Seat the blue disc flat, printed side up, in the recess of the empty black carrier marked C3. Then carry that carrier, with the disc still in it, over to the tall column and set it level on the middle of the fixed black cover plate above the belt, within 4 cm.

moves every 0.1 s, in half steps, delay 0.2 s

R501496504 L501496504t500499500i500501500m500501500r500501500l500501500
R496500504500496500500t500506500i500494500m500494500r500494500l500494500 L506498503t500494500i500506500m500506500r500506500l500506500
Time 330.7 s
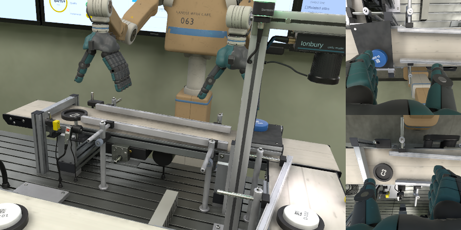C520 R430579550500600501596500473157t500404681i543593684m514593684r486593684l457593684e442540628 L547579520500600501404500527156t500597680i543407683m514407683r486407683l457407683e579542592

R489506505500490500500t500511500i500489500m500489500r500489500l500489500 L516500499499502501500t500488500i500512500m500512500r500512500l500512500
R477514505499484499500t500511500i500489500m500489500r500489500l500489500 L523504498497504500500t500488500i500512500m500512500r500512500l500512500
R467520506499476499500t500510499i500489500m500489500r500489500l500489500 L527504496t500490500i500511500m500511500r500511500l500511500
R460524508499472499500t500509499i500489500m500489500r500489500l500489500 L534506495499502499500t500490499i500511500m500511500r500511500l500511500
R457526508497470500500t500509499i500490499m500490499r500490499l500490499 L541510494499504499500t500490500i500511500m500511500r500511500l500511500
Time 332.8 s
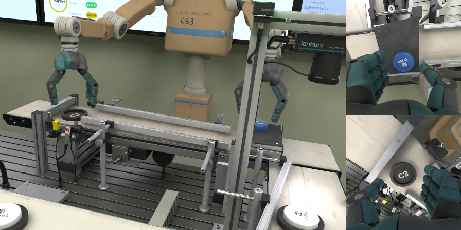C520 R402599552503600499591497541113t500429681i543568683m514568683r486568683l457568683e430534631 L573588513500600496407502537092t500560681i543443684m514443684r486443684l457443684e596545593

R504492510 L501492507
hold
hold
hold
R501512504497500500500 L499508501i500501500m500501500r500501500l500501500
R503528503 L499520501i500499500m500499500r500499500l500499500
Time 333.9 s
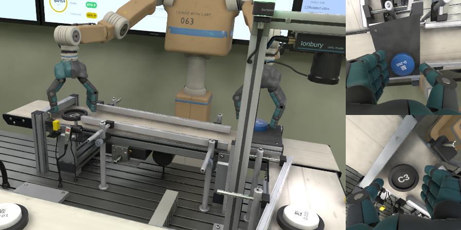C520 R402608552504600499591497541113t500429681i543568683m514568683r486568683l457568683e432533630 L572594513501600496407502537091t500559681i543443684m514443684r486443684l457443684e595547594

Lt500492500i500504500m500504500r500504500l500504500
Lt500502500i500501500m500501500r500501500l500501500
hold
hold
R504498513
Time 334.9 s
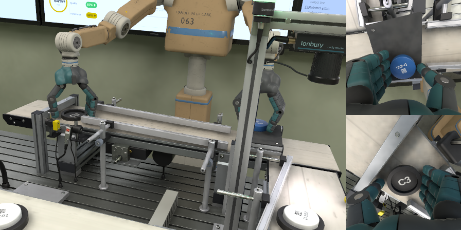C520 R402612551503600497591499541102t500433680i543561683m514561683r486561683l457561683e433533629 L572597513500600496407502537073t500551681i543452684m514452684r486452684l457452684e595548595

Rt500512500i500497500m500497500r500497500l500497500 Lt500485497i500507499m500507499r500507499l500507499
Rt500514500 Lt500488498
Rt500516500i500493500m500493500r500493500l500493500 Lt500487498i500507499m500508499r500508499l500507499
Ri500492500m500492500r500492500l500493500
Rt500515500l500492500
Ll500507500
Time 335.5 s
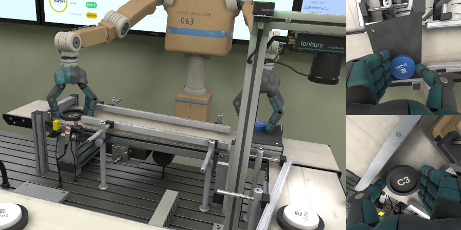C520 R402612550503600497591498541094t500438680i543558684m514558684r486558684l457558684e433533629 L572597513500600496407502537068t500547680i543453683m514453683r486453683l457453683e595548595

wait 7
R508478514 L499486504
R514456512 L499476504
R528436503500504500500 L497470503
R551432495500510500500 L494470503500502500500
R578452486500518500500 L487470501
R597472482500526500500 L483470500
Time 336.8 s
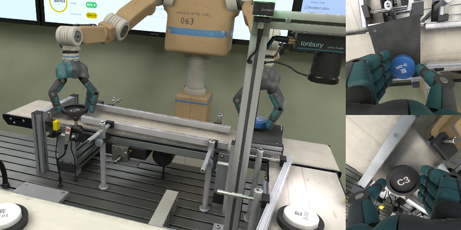C520 R404605550503600497592498540094t500438680i543558684m514558684r486558684l457558684e432536631 L572594513501600496407502537068t500547680i543453683m514453683r486453683l457453683e595547594

R605486482501528499500 L479470498500502500500
R602486482500528497500 L477472500
R602486485499528499500 L475472500500504500500
R601486486500528500500 L476470498
R601488486501528499500 L477470500499502501500
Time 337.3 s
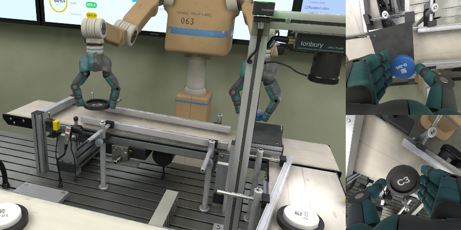C520 R429597545503600496598498518094t500438680i543558684m514558684r486558684l457558684e444542629 L567587512500600496408502538068t500547680i543453683m514453683r486453683l457453683e591543592

R601486484501528499500 L476470501499502501500
R599486485500526500500 L475472500500502500500
R599486485499526499500 L473472498500502500500
R599488485499528499500 L473472501500502500500
R598486483499528499500 L473470501500502500500
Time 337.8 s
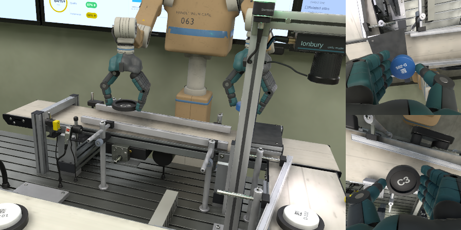C520 R457595539501600496600499490094t500438680i543558684m514558684r486558684l457558684e460543625 L560580510500600496409502541068t500547680i543453683m514453683r486453683l457453683e586538589

R594486488499526499500 L477472500500502500500
R585486490499522499500 L482476501
R564488494499516499500 L483480503499502501500
R541490499500512497500 L483482503
R518494505 L487486504
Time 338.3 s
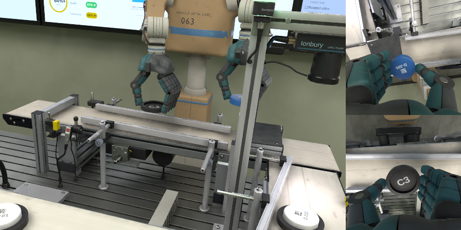C520 R484593534500600496594499465094t500438680i543558684m514558684r486558684l457558684e476536620 L554574509500600496409501542068t500547680i543453683m514453683r486453683l457453683e581533587

R504494507499500499500
hold
hold
R494496506
R491496503500500500500
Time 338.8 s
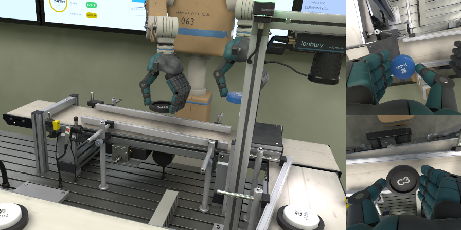C520 R489592533500600496591498459094t500438680i543558684m514558684r486558684l457558684e479533619 L551572508499600496410501543068t500547680i543453683m514453683r486453683l457453683e580532586

hold
R496494507
L500494506
hold
R498496510 L500496506
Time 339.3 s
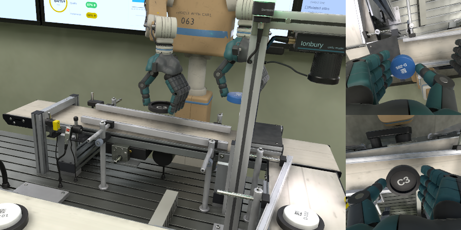C520 R488592532500600496591498459094t500438680i543558684m514558684r486558684l457558684e479532618 L552572508499600496410501543068t500547680i543453683m514453683r486453683l457453683e580532586

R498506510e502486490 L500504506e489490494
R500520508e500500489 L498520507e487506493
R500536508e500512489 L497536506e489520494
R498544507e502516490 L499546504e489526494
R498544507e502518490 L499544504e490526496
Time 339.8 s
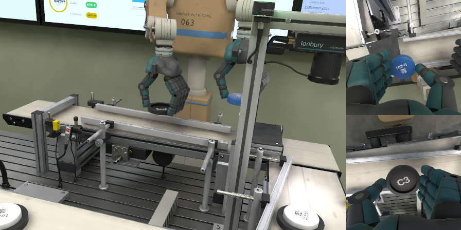C520 R488595532500600496591498459094t500438680i543558684m514558684r486558684l457558684e479534618 L552575509499600496410501543068t500547680i543453683m514453683r486453683l457453683e580534586

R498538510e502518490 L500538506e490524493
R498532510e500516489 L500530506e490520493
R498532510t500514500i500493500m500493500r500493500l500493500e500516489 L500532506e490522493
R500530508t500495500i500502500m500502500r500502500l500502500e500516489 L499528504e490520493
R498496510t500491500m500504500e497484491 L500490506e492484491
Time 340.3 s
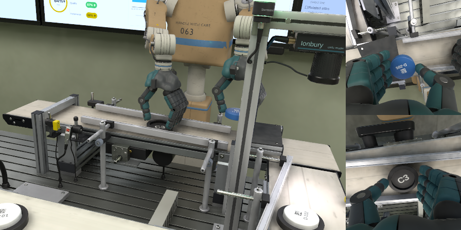C520 R488608532500600496591498459077t500449680i543552684m514552684r486552684l457552684e479548618 L552588508499600496410501543068t500547680i543453683m514453683r486453683l457453683e580548586

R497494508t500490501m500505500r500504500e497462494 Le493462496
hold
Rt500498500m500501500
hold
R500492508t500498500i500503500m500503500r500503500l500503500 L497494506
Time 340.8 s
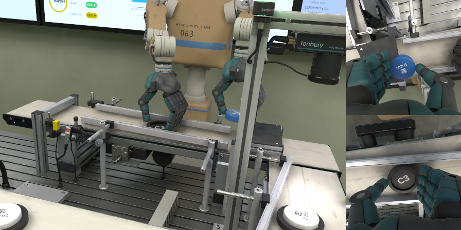C520 R488609532500600496591499459087t500442680i543554684m514554684r486554684l457554684e479547618 L552589508499600496410501543068t500547680i543453683m514453683r486453683l457454683e580547586

R500476508t500492500i500509500m500509500r500509500l500509500 L484494512
R494456508t500487500i500514500m500514500r500514500l500514500 L466496522501500501500
R469444514t500488500 L443498530503500503500
R439444523 L424500537503500506500
R413462528500500500500 L412502541503500506500
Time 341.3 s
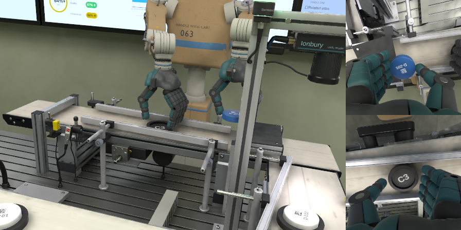C520 R488604532500600496591498459101t500436681i543563684m514563684r486563684l457563684e478547618 L549589510499600496410501543068t500547680i543453683m514453683r486453683l457454683e579549587

R400484532 L407508539
R396496533501500501500 L407510536503500503500
R395496532 L410512534501500504500
R396494531 L410512534
R395494532503500503500 L409512535500502503500
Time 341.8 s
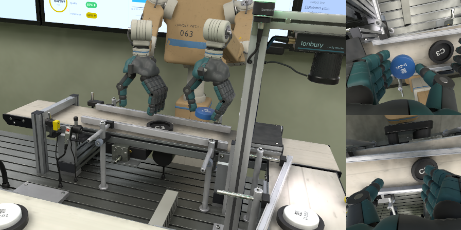C520 R465596538500600495591498460114t500429681i543569684m514569684r486569684l457569684e464554622 L525591519495600499410496543068t500547680i543453683m514453683r486453683l457454683e565551591

R395496532 L409510535
R398496532 L410512534500500503500
R402494531499500501500 L415512532501500504500
R406494529500500503500 L427516531
R427494523 L453520523
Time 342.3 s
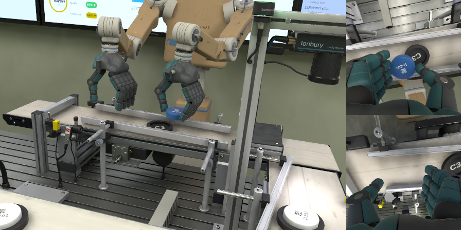C520 R436596545499600496592499460115t500428681i543569684m514569684r486569684l457569684e446556627 L499596527493600499410494543068t500547680i543453683m514453683r486453683l457454683e550548596

R454494516 L481522512
R480494508 L503514506
R499496504
R504496504 L506494506
hold
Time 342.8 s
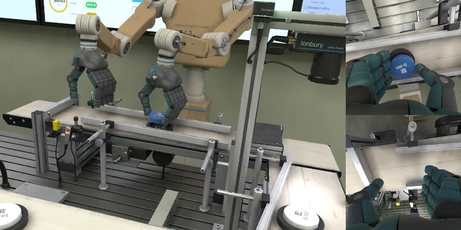C520 R418595550499600496592499460115t500428681i543569684m514569684r486569684l457569684e435554631 L487602531493600500410493543068t500547680i543453683m514453683r486453683l457454683e543544598

L503496509
L505500509
R503496503 L507504507
L507506507
L507506507
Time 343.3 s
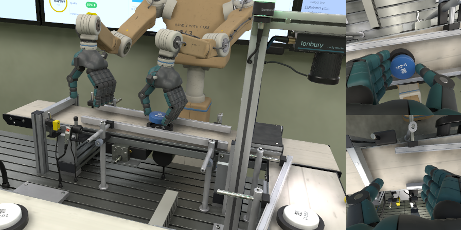C520 R417596550498600496592500460115t500428681i543569684m514569684r486569684l457569684e435554631 L487602532492600500410493543068t500547680i543453683m514453683r486453683l457454683e543545598

L504506507
L504506507
L504506507
L506506506
L508502506
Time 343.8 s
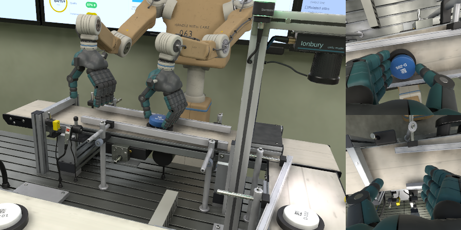C520 R417595550498600496592500460115t500428681i543569684m514569684r486569684l457569684e435554631 L487605532492600500410493543068t500547680i543453683m514453683r486453683l457454683e543546599

L511496503
L511496503499500499500
L510498504497500494500
L505500509495500491500
L503500509493500490500
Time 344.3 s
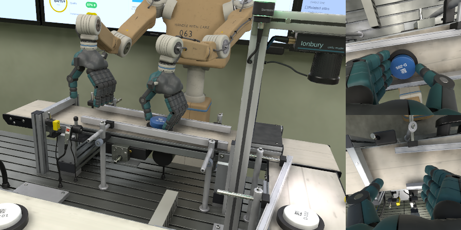C520 R417595550498600496592500460115t500428681i543569684m514569684r486569684l457569684e435554631 L488607531493600500410493543068t500547680i543453683m514453683r486453683l457454683e543546599

L503500509497500491500
L504496507499500496500
L507496507
hold
hold
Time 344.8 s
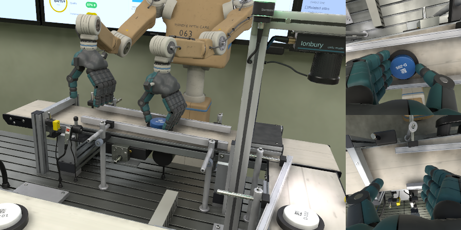C520 R417595550498600496592500460115t500428681i543569684m514569684r486569684l457569684e435554631 L487608531500600497410502543068t500547680i543454683m514454683r486453683l457454683e540544600

Lt500494500i500503500m500503500r500503500l500503500
L504496510t500501500i500501500m500501500r500501500l500501500
Li500499500m500499500r500499500l500499500
L505494509t500501500i500498500m500498500r500498500l500498500
Lt500501500i500497500m500497500r500497500l500497500
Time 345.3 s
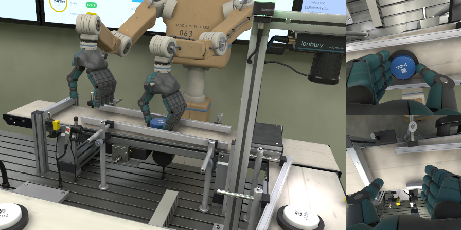C520 R417595550498600496592500460115t500428681i543569684m514569684r486569684l457569684e435554631 L487608531500600496410502543070t500549680i543453683m514453683r486453683l457453683e540544600

L507494507500498500500t500502500i500497500m500497500r500497500l500497500
Lt500510500i500492500m500492500r500491500l500492500
L507496507500498500500t500515500i500487500m500487500r500487500l500487500
L508496509t500519500i500483500m500483500r500483500l500483500
L508496509499498501500i500489500m500489500r500489500l500489500
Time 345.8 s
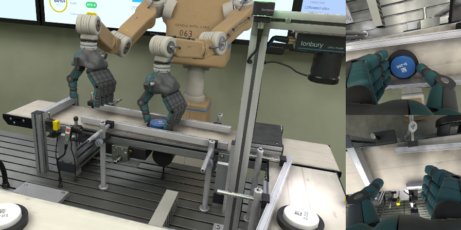C520 R417595550498600496592500460115t500428681i543569684m514569684r486569684l457569684e435554631 L487608531500600497409502542081t500553680i543447683m514447683r486447683l457447683e540544600

Li500494500m500494500r500494500l500494500
L507496507500498500500t500505500
L507500507
L507506507
L505512509
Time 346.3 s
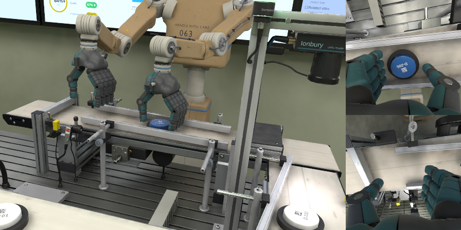C520 R417595550498600496592500460115t500428681i543569684m514569684r486569684l457569684e435554631 L488608531500600496408502540110t500569680i543433684m514433684r486433684l457433684e540545600

L505510509
L507508510
L508504509
L507500507
L507500507500500500500
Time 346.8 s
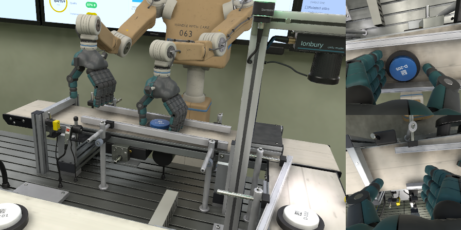C520 R417595550498600496592500460115t500428681i543569684m514569684r486569684l457569684e435554631 L488612532500600497408502540111t500570680i543433684m514433684r486433684l457433684e540545600

hold
hold
Lt500497500i500503500m500503500r500503500l500503500
Lt500491500i500508500m500508500r500508500l500508500
Lt500497500i500501500m500501500r500501500l500501500
Lt500493501i500502500m500502500r500502500l500502500
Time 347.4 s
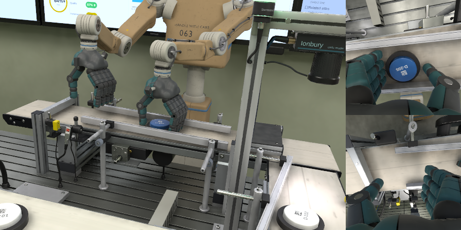C520 R417595550498600496592500460115t500428681i543569684m514569684r486569684l457569684e435554631 L487612532500600497408501540109t500570680i543434683m514434683r486434683l457434683e540544600

Lt500487500i500504500m500504500r500504500l500504500
Lt500483500i500507500m500507500r500507500l500507500
Lt500485500
Lt500485500i500508500m500508500r500508500l500508500
Lm500508500r500508500
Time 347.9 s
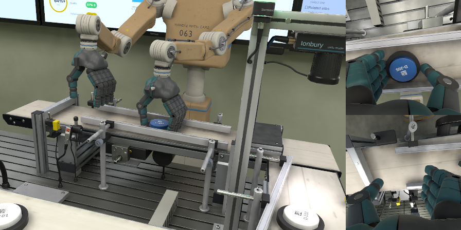C520 R417595550498600496592500460115t500428681i543569684m514569684r486569684l457569684e435554631 L487612531499600497408501540096t500562680i543440683m514440683r486440683l457440683e540544600

Lt500485500
Li500507500
L511496509
L511478509
L514456506
L527430496
L548420487
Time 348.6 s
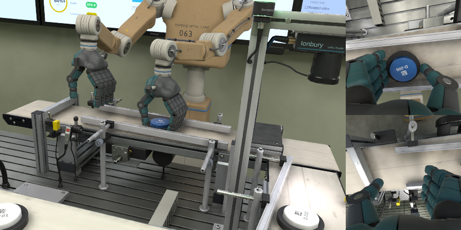C520 R417596550498600496592500460115t500428681i543569684m514569684r486569684l457569684e435554631 L488610531500600497408501540094t500561680i543441684m514441684r486441684l457441684e540545600

L577440479500498500500
L597468474
R504496501 L608484471
L608486471500498500500
L605488474
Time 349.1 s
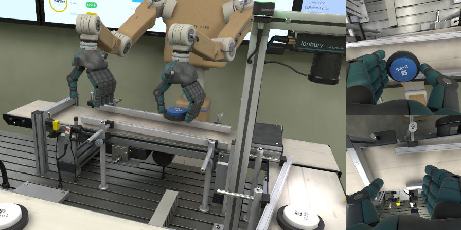C520 R418595550498600496592500460115t500428681i543569684m514569684r486569684l457569684e435554631 L506596525500600496408501539094t500561680i543441684m514441684r486441684l457441684e550549596

L602488474501498499500
L607490472
L607492472500498500500
L605494474500498500500
L607494475
